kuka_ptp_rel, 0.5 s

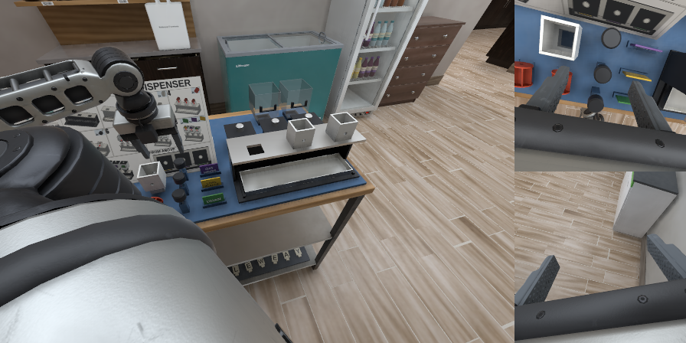R joints 124 76 -82 131 -114 102 -136, 413 -356 462, 77 -36 -53, -18 -92 36, 110. L joints 98 126 -94 131 78 -89 -116, 202 504 185, 11 17 -98, 86 -51 1, 74. Torso joints 487. Base. Head 45 46. Camera 97 57 511, 49 49 -72, 71 -71 0

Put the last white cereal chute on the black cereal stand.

R: PTP_REL {A1 0.00, A2 0.06, A3 0.01, A4 0.02, A5 0.01, A6 -0.02, A7 -0.03}
L: PTP_REL {A1 -0.60, A2 7.05, A3 -5.58, A4 -9.49, A5 -2.75, A6 8.40, A7 -15.07}
